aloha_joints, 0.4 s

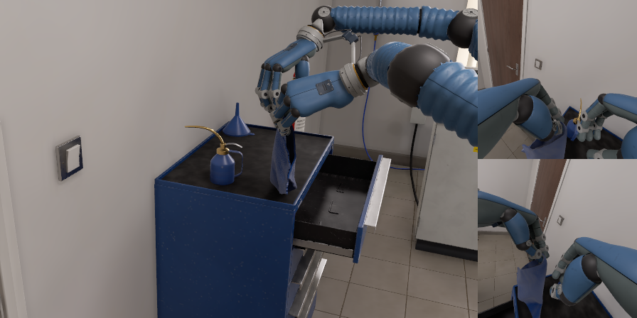R joints 125 51 48 63 -28 -63 -48, 773 -456 396, -6 18 -98, 70 71 9, 19, tips 26 52 198, 37 97 199, 7 97 200, -22 96 194. L joints 112 -22 75 65 62 81 -24, 753 -355 406, 53 -47 -71, -67 -74 0, 0, tips 26 -62 198, 37 -84 201, 7 -80 198, -22 -81 194. Torso joints 333. Camera 411 1042 840, 30 -88 -37, -94 -33 4
[1.959, -0.388, 1.314, 1.127, 1.084, 1.410, -0.418, 0.00, 0.026, -0.062, 0.198, 0.037, -0.084, 0.201, 0.007, -0.080, 0.198, -0.022, -0.081, 0.194, 2.178, 0.882, 0.835, 1.107, -0.485, -1.107, -0.838, 0.12, 0.026, 0.052, 0.198, 0.037, 0.097, 0.199, 0.007, 0.097, 0.200, -0.022, 0.096, 0.194, 0.333]

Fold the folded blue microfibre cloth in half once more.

[1.959, -0.388, 1.315, 1.126, 1.085, 1.410, -0.418, 0.00, 0.030, -0.096, 0.184, 0.035, -0.060, 0.191, 0.008, -0.073, 0.195, -0.022, -0.081, 0.194, 2.179, 0.882, 0.835, 1.108, -0.485, -1.107, -0.837, 0.11, 0.026, 0.054, 0.198, 0.037, 0.096, 0.199, 0.007, 0.096, 0.199, -0.022, 0.096, 0.194, 0.333]
